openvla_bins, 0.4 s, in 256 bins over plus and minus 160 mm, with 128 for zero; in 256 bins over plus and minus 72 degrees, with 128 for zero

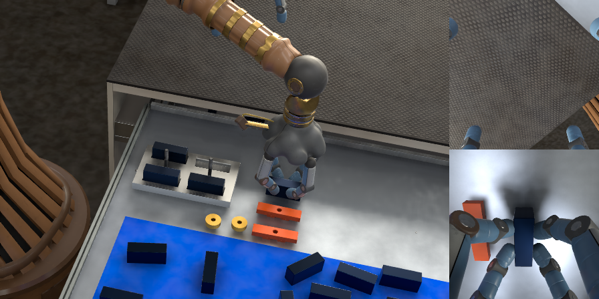R 128 72 1587, -8 73 68, 83 -33 46, 31, tips 0 -27 177, 23 3 177, 2 24 177, -24 -3 177. L 20 -321 1640, -9 73 68, -33 62 -71, 195, tips 0 110 179, 110 0 179, 0 -110 179, -110 0 179. Camera 1147, 8 -73 -68

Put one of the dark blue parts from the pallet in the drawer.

128 128 128 128 128 128 50 127 117 132 141 134 134 134 141 133 116 122 133 128 128 128 128 128 128 255 128 128 128 128 128 128 128 128 128 128 128 128
